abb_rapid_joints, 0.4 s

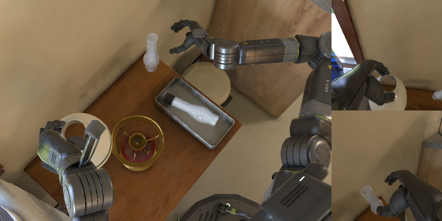R joints 132 91 -120 121 38 -68 132, 521 -478 925, 70 18 -69, 25 -97 0, 69, tips 15 5 124, 24 89 126, 7 89 126, -10 40 66, -21 39 60. L joints 109 16 -49 81 65 -90 76, 592 -13 1167, 7 -59 -80, -99 -11 0, 48, tips 14 -14 124, 23 -76 125, 6 -77 125, -10 -43 56, -22 -42 51. Torso joints 173. Camera 351 158 1933, 9 -36 -93, -92 -39 6
T_ROB_R: MoveAbsJ [132.3,90.6,-120.2,121.4,38.1,-68.5,132.4], vmax, fine, tool0;
T_ROB_R: g_MoveTo 68.9;
T_ROB_R: Set_thumb [14.6,4.9,124.2];
T_ROB_R: Set_index [24.1,88.8,125.8];
T_ROB_R: Set_middle [6.5,88.8,125.5];
T_ROB_R: Set_ring [-9.8,40.0,66.0];
T_ROB_R: Set_little [-21.1,38.8,59.8];
T_ROB_L: MoveAbsJ [108.8,16.2,-48.9,80.7,65.2,-89.8,76.4], vmax, fine, tool0;
T_ROB_L: g_MoveTo 48.2;
T_ROB_L: Set_thumb [13.8,-13.5,124.3];
T_ROB_L: Set_index [23.0,-76.4,125.4];
T_ROB_L: Set_middle [6.1,-77.1,125.2];
T_ROB_L: Set_ring [-10.4,-42.9,56.1];
T_ROB_L: Set_little [-22.0,-42.1,51.1];
Set_torso [173.4];

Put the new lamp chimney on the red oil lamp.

T_ROB_R: MoveAbsJ [129.2,87.3,-122.7,118.9,35.3,-65.8,137.0], vmax, fine, tool0;
T_ROB_R: g_MoveTo 59.1;
T_ROB_R: Set_thumb [14.6,10.9,124.2];
T_ROB_R: Set_index [24.1,85.8,125.8];
T_ROB_R: Set_middle [6.5,83.8,125.5];
T_ROB_R: Set_ring [-9.9,40.0,65.9];
T_ROB_R: Set_little [-20.9,38.7,59.8];
T_ROB_L: MoveAbsJ [107.3,16.5,-49.3,81.2,64.9,-89.0,76.4], vmax, fine, tool0;
T_ROB_L: g_MoveTo 33.3;
T_ROB_L: Set_thumb [16.8,-31.5,122.3];
T_ROB_L: Set_index [22.6,-68.6,124.2];
T_ROB_L: Set_middle [5.6,-68.0,122.9];
T_ROB_L: Set_ring [-10.7,-42.5,55.7];
T_ROB_L: Set_little [-21.5,-41.7,51.4];
Set_torso [180.9];
